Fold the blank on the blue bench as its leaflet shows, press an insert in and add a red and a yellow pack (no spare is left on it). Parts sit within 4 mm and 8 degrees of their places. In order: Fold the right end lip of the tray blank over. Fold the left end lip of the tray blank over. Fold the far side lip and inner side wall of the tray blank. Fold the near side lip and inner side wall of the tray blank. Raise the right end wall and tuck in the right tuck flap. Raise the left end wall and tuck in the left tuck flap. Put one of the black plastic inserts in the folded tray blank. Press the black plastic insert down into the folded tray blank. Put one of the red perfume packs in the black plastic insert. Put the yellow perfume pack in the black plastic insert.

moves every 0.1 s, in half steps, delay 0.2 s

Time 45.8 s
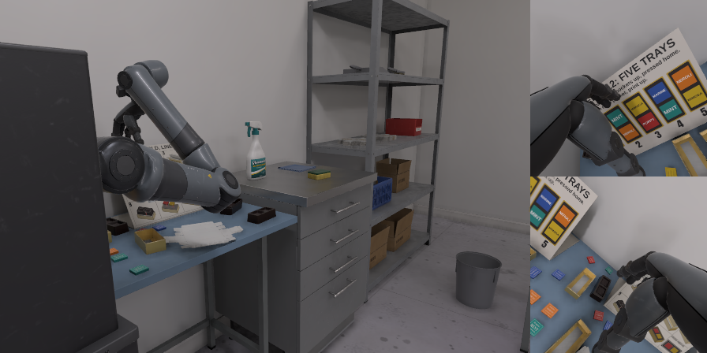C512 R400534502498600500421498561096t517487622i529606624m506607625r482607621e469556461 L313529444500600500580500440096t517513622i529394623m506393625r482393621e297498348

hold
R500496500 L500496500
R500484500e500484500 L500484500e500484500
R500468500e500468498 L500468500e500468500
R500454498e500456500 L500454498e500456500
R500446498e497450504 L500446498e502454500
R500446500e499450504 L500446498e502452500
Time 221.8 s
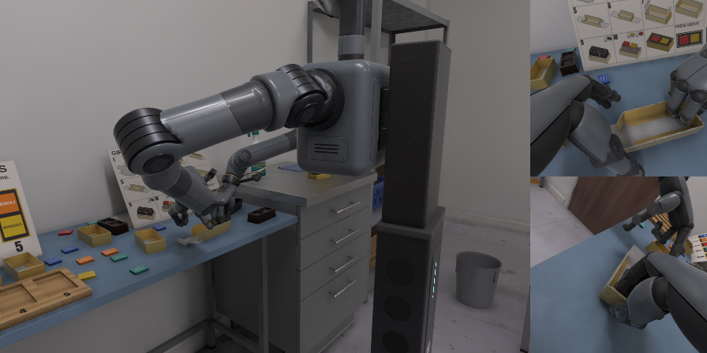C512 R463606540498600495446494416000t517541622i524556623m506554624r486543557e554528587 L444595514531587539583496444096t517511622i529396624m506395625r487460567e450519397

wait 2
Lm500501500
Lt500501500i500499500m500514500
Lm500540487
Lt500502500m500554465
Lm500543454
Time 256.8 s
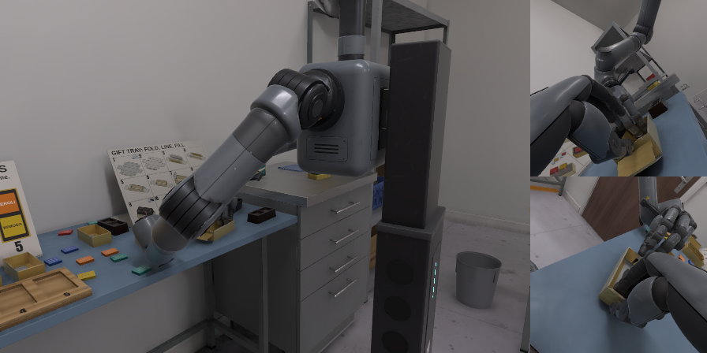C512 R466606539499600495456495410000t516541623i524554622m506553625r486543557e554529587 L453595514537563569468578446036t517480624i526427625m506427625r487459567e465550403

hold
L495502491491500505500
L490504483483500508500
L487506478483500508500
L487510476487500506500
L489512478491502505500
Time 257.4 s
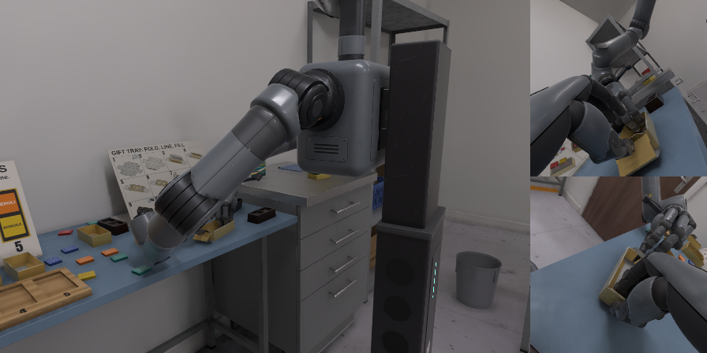C512 R466606539499600495456495410000t516541623i524554622m506553625r486543557e554529587 L451596512535568565466574441036t517480624i526427625m506427625r487459567e464547401

L491510481494500503500
L494506487
hold
hold
hold
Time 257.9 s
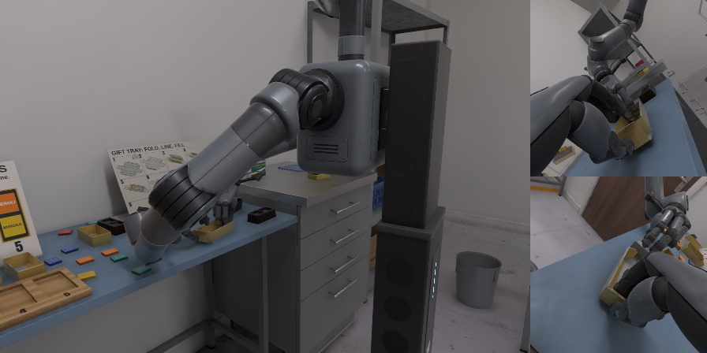C512 R466606539499600495456495410000t516541623i524554622m506553625r486543557e554529587 L449599507532574559464567436036t517480624i526427625m506427625r487459567e463544399

hold
hold
hold
hold
hold
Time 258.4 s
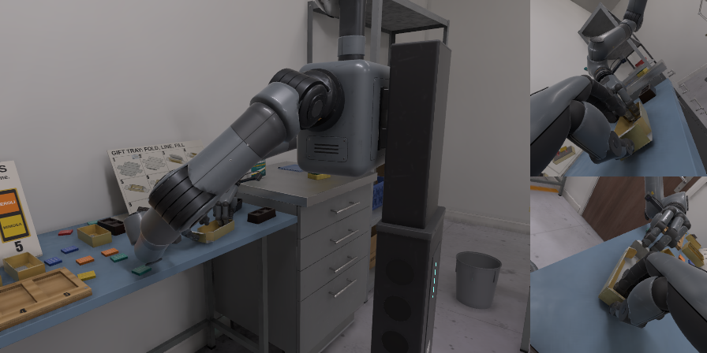C512 R466606539499600495456495410000t516541623i524554622m506553625r486543557e554529587 L449599507532574559464567436036t517480624i526427625m506427625r487459567e463544399

hold
hold
hold
hold
hold
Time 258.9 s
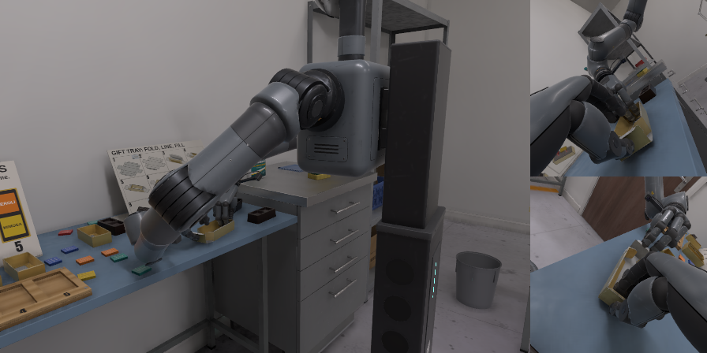C512 R466606539499600495456495410000t516541623i524554622m506553625r486543557e554529587 L449599507532574559463567436036t517480624i526427625m506427625r487459567e463544399

hold
L491500489493502505500t500498500i500502500m500501500
Rm500489494 L485504480487504508500t500494499i500504499m500503499r500500499
L486514484480502511500t500497500m500502500r500501500
L497526495476502515500t500495500i499506500m500505500
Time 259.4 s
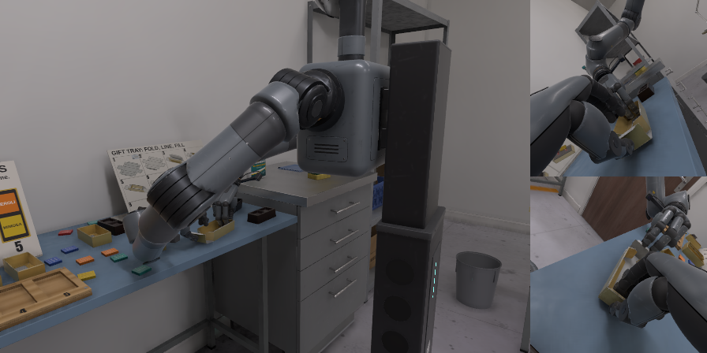C512 R466606539499600495456495410000t516541623i524554622m506553625r486543557e554529587 L447599505531577556461564434035t517479624i526428625m506427625r487459567e462543398

L503524506480502513500i500504500r500500501
L508516515487502508500t500496500i500504500m500505500
L510510517487502506500t500496500i500504500m500505500
L510504517487502508500t500499500i500501500m500501500
L507504511491502507500t500495499i500503499m500502499r500500498
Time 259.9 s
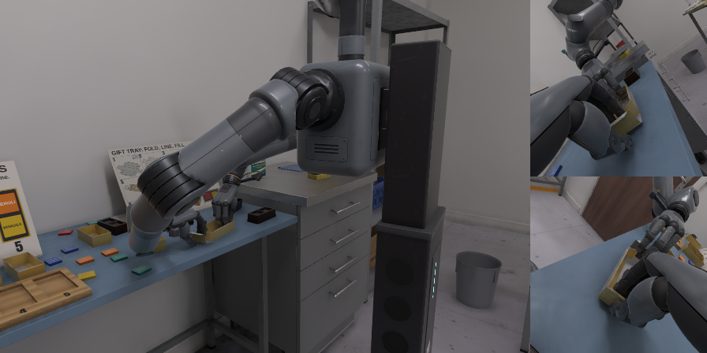C512 R466606539499600495456495410000t517540623i524554622m506553625r486543557e554529587 L447604505524587542454548425021t517472623i525435624m506434624r487460567e458538399

L503504506495502503500t501490497i500505498m500505498r500500497
Lt501488497i499506499m500506498r500500497
Lt500496499i500502500m500502500r500500497
Lt500501501r500500497
Lt500503501i500500501m500500501r500500497
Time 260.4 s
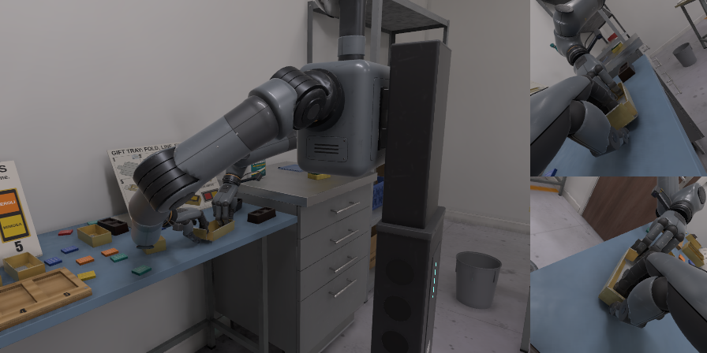C512 R466606539499600495456495410000t517540623i524554622m506553625r486543557e554529587 L448605507521591537451542423004t518461621i525441623m506440623r487460564e456536402

Lt500502501r500500497
Li500501500
Lt500499500m500501500r500499498
Lt500499500
Lt500501500i500499500r500499500
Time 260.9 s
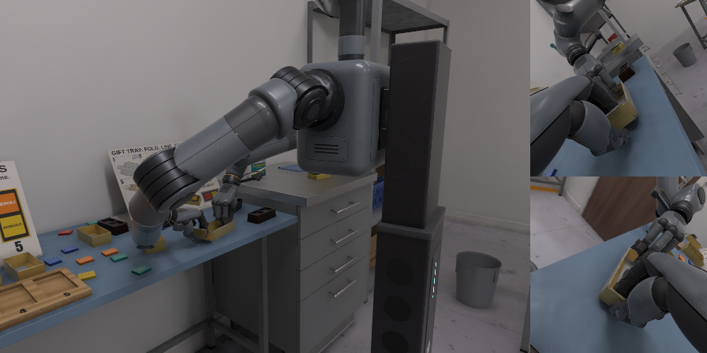C512 R466606539499600495456495410000t517540623i524554622m506553625r486543557e554529587 L448605507521591537451542423007t517464622i525441624m506440624r487460560e456536402

L500494502508500497500t500501500r500500501
L499490504515502492500r500500502
L499490504520502489500m500499500
L499490504520500489500
L503488506520498489500t500502501i500498501m500498501r500500502
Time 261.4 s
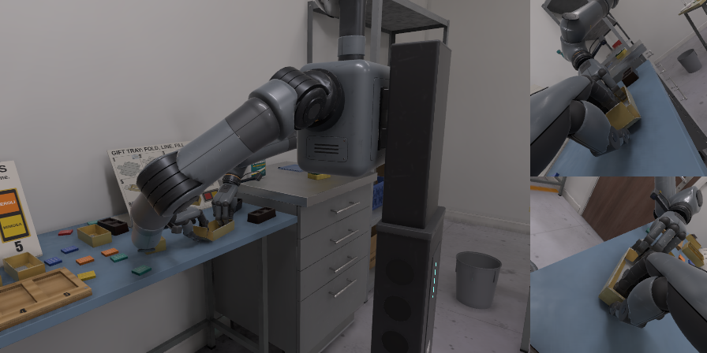C512 R466606539499600495456495410000t517540623i524554622m506553625r486543557e554529587 L448604508524587543452550427007t517464622i525441624m506441623r487459560e457538402

L505484511520496487500t499505501i500496501m500497501r500501504
L506482515520496487500t499512501i501490501m500490501r500501505
L508482513518498486500t500513500i501488500m500488500r500501504
L507484511516498490500t500510500
L505490509513498492500
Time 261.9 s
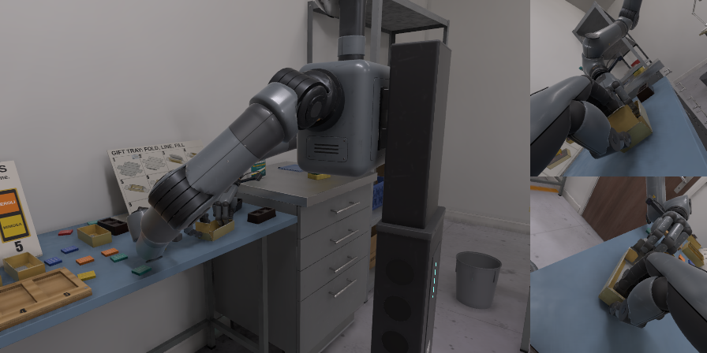C512 R466606539499600495456495410000t517540623i524554622m506553625r486543557e554529587 L449599511533574559461567437022t517472623i525434625m506434625r487460565e461545403

L505492511511500493500
L507494511509500495500
L507494509508500497500
L505496507506500497500
L502498502505500497500
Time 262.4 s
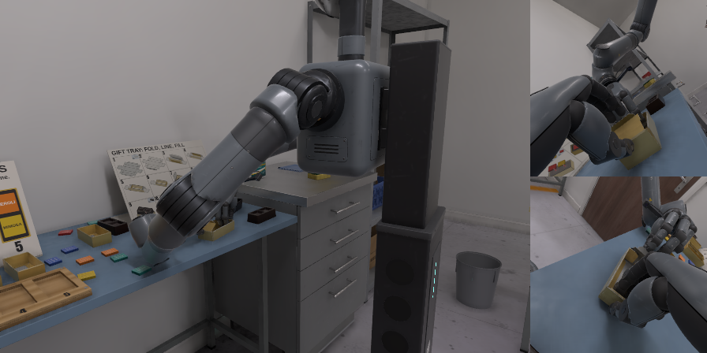C512 R466606539499600495456495410000t517540623i524554622m506553625r486543557e554529587 L451596514537565567466576445036t517479623i526427625m506427624r487460567e464549405

hold
hold
hold
L501506496498502502500t500495500i500505500m500504500
L499510492497502506500t500492500i499508500m500507500
L497514492499504508500t500488500i499512500m500511500
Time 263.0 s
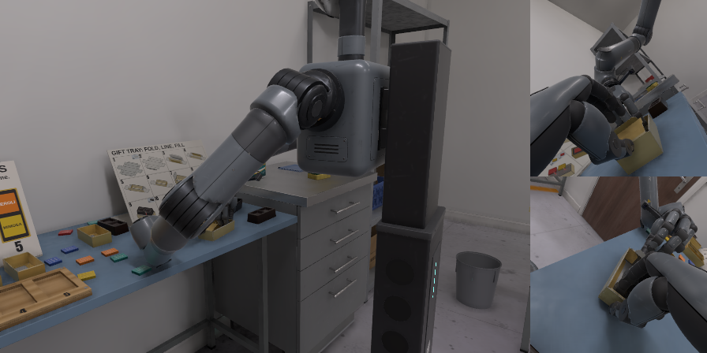C512 R466606539499600495456495410000t517540623i524554622m506553625r486543557e554529587 L452596515538562568468578447036t517480623i526427625m506427624r487460567e465550405

L497514492497504508500t500497500i500503500m500502500
L498510498486502510500t501496499i500502499m500502499r500500499
L500504502478502513500t501492498i500504499m500504499r500500497
L502498502483500510500t501487497i499507498m500507498
Lt500503501i500500501m500500501r500500501
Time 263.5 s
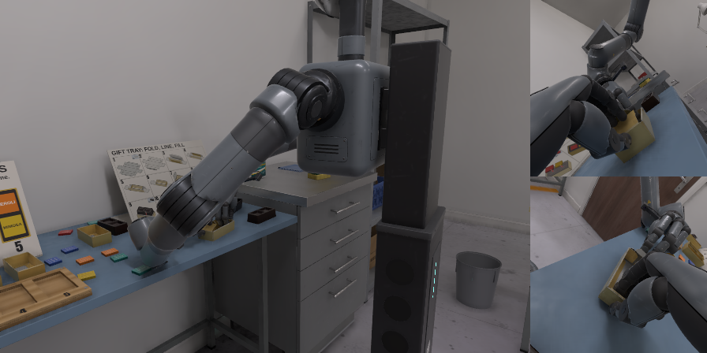C512 R466606539499600495456495410000t517540623i524554622m506553625r486543557e554529587 L451600513536568564461573444019t517470623i525436624m506435624r487460566e463548405

L500500500500500502500t499504502i500498501m500499501
Lt500503501i500499501m500499501
Lt500495499i500503499m500503499r500499498
L500500502498500500500t500499500i500502500m500501500r500500501
L501500504485500506500t500499500r500500501
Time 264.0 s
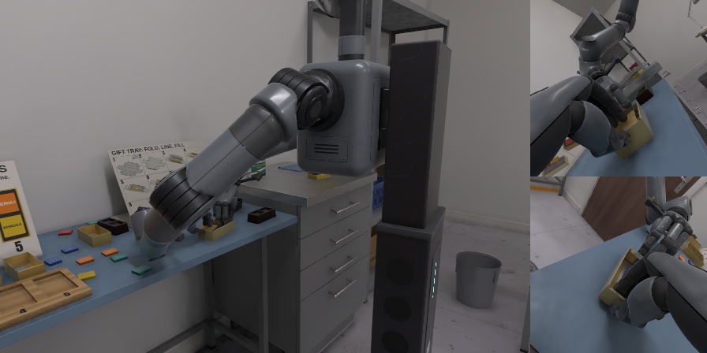C512 R466606539499600495456495410000t517540623i524554622m506553625r486543557e554529587 L451600513532574558457567439013t517468623i525438625m506438624r487460566e461546404

L503502506474500515500t500496499i500502500m500501500r500500499
L505504507467500518500i500502499r500500497
L505506507467500518500
L503506506470500516500m500501500r500500497
L503506505474500515500i500501500
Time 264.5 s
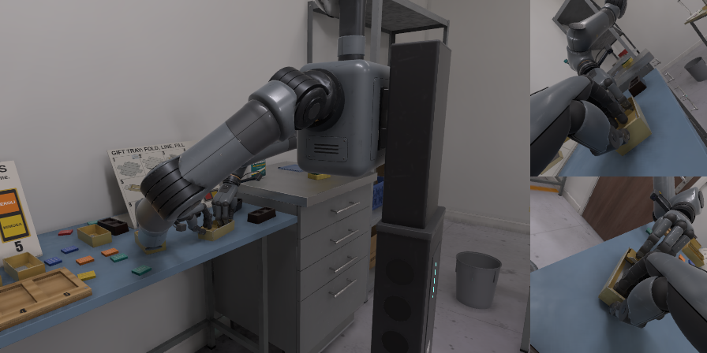C512 R466606539499600495456495410000t517540623i524554622m506553625r486543557e554529587 L451601513525585545452552429006t517464622i525442624m506440624r487460565e457540404

L502504502483500510500r500499498
hold
Lt501496499m500501499r500499498
Lt501495499i500502499m500502499r500499498
Lr500499497
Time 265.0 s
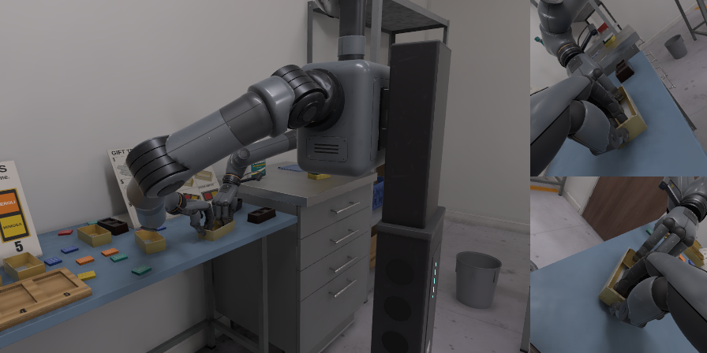C512 R466606539499600495456495410000t517540623i524554622m506553625r486543557e554529587 L451602514516595528448532421005t517463622i524442624m506441624r487459561e451531407

L501504504491500505500t500497499
L503508506485500508500t500498500i500501500m500500501
L505510507483500510500t500499500m500499501
L503512505485500508500
L502510502485492506500i500501500m500499500r500500501
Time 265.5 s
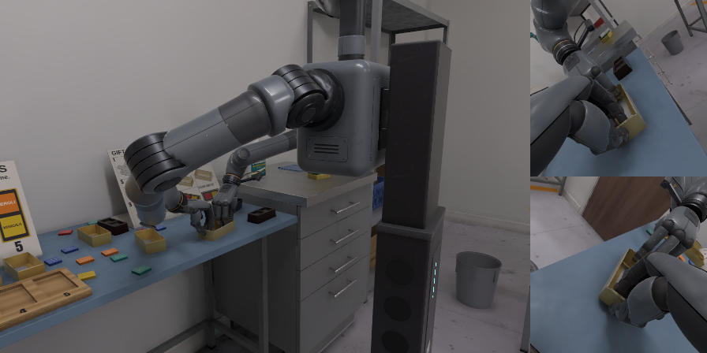C512 R466606539499600495456495410000t517540623i524554622m506553624r486543557e554529587 L451603514513597523447526419003t517462622i524442623m506443623r487458558e449529409

L502510500483486506500t500498499
L502508498487490506500r500501502
L502506498491496505500t501497500
L500504500t501498500
L500502500
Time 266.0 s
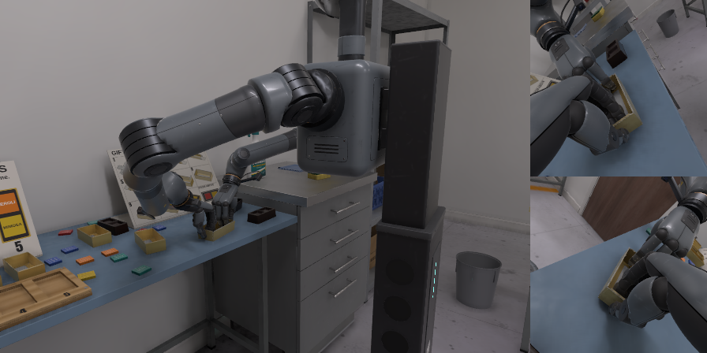C512 R466606539499600495456495410000t517540623i524554622m506553625r486543557e554529587 L452605514505599509451511413006t517464623i525442624m506441624r487458559e446523413

Ri499487494 Lm500501500r500500501
L500500500t500498499
Lt500496499i500502500
Lt501490497i500505499m500504499
Lt502484494i499508497m500507497r500500499
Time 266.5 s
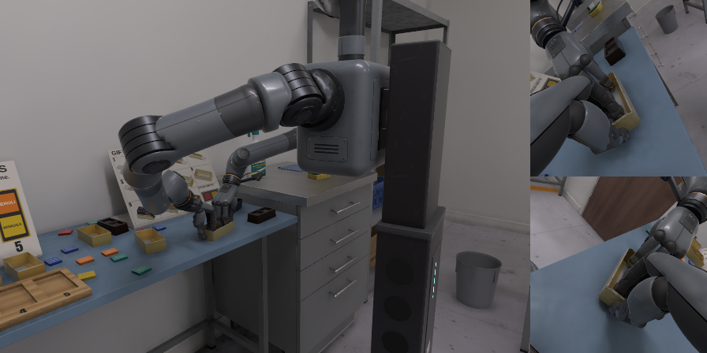C512 R466606539499600495456495410000t517540623i524554622m506553625r486543557e554529587 L452606514504600508452509413005t517463623i525442624m506441624r487459561e445522414

Lt502482493i499508497m500507497r500499498
Li499507497m500506497r500499497
hold
Lr500499498
hold
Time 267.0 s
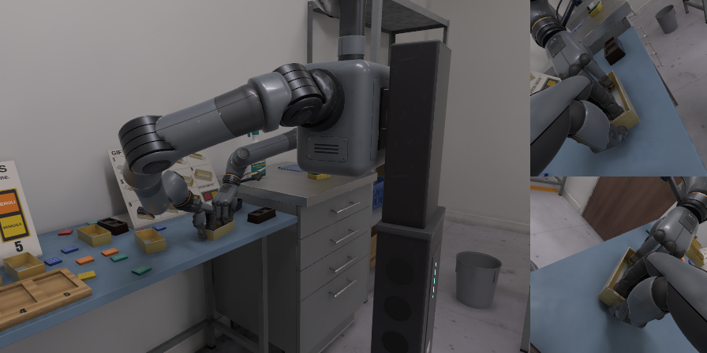C512 R466606539499600495456495410000t517540623i524554622m506553624r486543557e554529587 L452606513504600508452509413000t517459622i524445623m506445623r487458559e445522414

hold
Rt502512496i499493497m500494497
Rt500501500i500499500m500499500
Rt500499500i500501500m500501500
Rt500499500i500502500m500502500
Rt500499500i500502500m500503500
Rt500499499i500503500m500503500
Rt500496499i501506501m500507500r500499503
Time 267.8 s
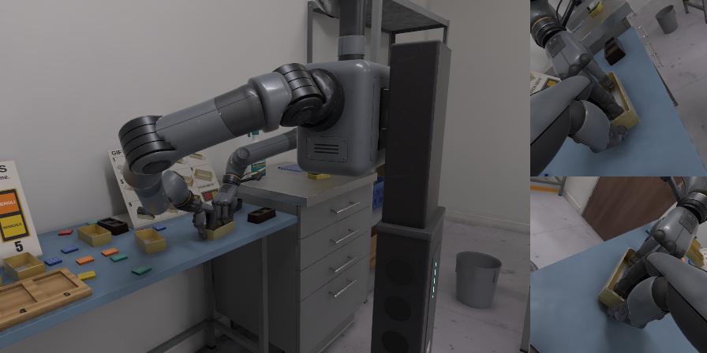C512 R466606539499600495456495410001t516537624i524555622m506554625r486543557e554529587 L452606514504600508452509413000t517459622i524445623m506445623r486457557e445522414

Rt501495499r500498506
Rt501495500i500504502r500497507
Rt500498500i500501501r500499506
R502496500t500500501
R504490503r500500502
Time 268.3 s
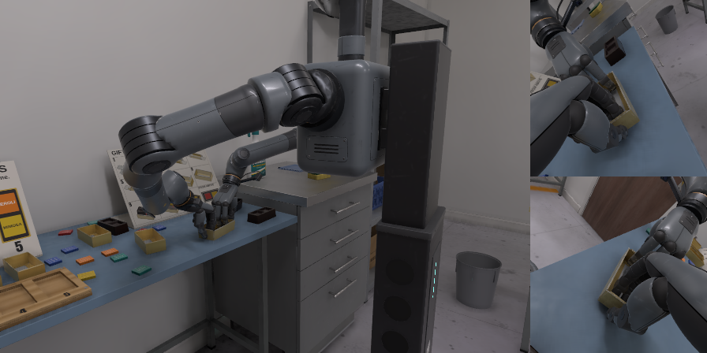C512 R466606539499600495456495410013t517531623i525562624m506561625r487541562e554529587 L452606514505600508452509413000t517459622i524445623m506445623r486457557e445522414

R503476505 Lt501491497i500505499m500503499
R502456502r500500501 Lt500499500i500501500m500501500
R503448505500508500500t500496500i500505500m500505500 L500496498t500501500i500499500m500499500
R509456511500520500500 L500486498t500501500i500498500m500498500
R514466514500530500500e536470519 L498470498t500502500i500498500m500498500
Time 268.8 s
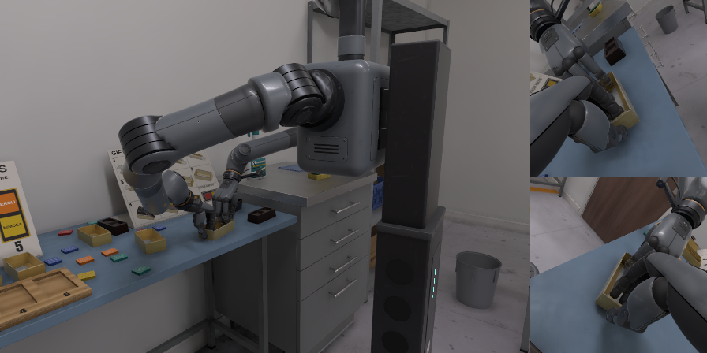C512 R466601540499600495456494410014t517531624i525562624m506562625r487540566e555526588 L452606514505600508452509413000t517460622i524444624m506444623r486457557e445522414

R516470516500534500500t500494500i501506501m500505500 L500452498i500498500m500498500
R516472516500534500500t500496500i500504500 L497446495500494500500t500503500i500497500m500497500
R516472514500534500500t500492500i501508500m500508500 L486450488500478500500t500510500i501491500m500491500r500502504
R514476512500528500500 L478458481500466498500t500507501i500495501m500495501r500501505
L477462479500464498500t500511501i501491501m500491501r500501505
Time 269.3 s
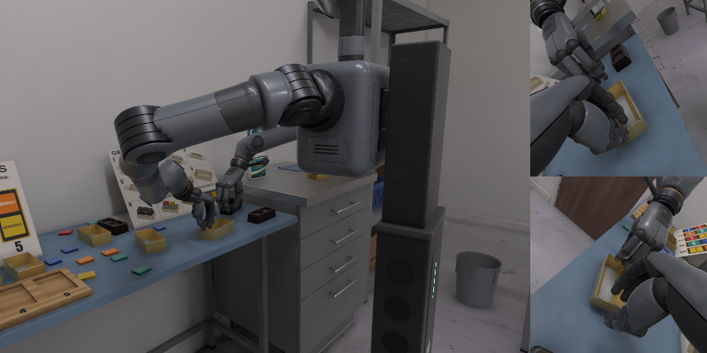C512 R469591543497600495435495425028t517524624i526570625m506569625r487541566e565519592 L451597513504600508453509412005t517463622i525441624m506441623r486457557e444517411

L482470483500470500500t500512501i501490500m500489501r500501505
L489484492i501491500r500501504
L496496499500496500500t500507500r500501504
hold
L502500500i500499500
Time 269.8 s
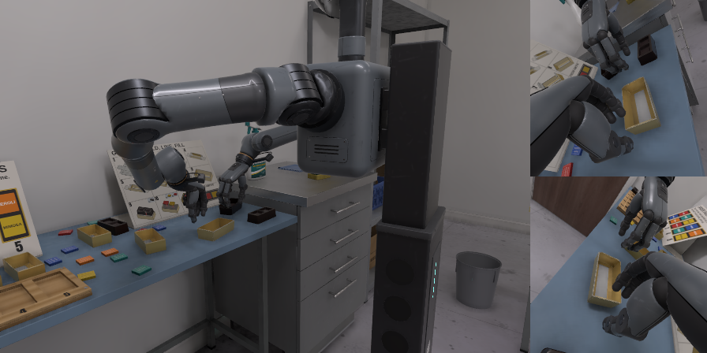C512 R471588545497600496426495433040t517519624i526575625m506575625r487541566e569517593 L447588509502600509477509403035t517478624i526427625m506427625r487459565e445507404

Rt500499500i500501501
Rt500493501i501508502m500504501r500499504
Rt500482501i501515502m500514502r501499521
Rt500474499i502524499m500524501r499523547
Rt500476497i502522497m500526499r496558549
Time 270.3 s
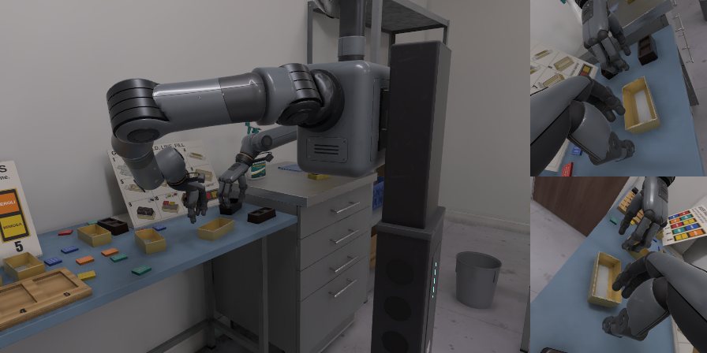C512 R471588545497600496426495433041t517518624i526576625m506575625r487540567e569517593 L447588509502600509477509403040t517481623i526425625m506425625r487460567e445507404

Rm500518498r495560531
Ri501506498r496543508
Rr498519498
hold
Rr500504499 Li500499500
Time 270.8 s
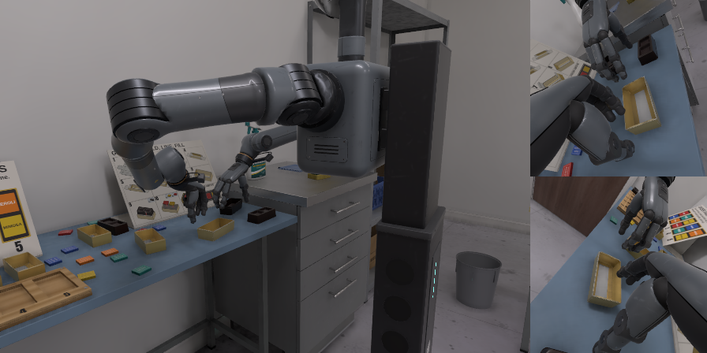C512 R471588545497600496426495433096t516489622i529605624m506605625r483594623e569517593 L447588509502600509477509403040t517481623i526425625m506425625r487460567e445507404

Lt500505501i500494501m500506497
Lt500515502i502483502m500518485
Lt500525500i502479501m500529467
Lt500525497i502480498m500524461
Lt500517497i501486497m500512471
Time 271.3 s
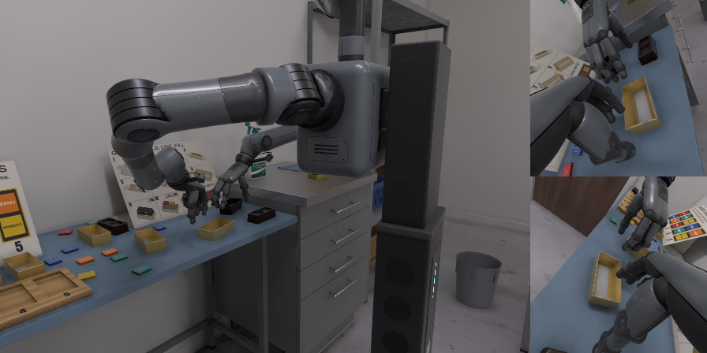C512 R471588545497600496426495433096t516488622i529603624m506607625r482607621e569517593 L447588509502600509477509403043t517484624i526421626m506429623r487460567e445507404

Lm500501485
Lm500500492
Lt501501500
hold
Le497488504
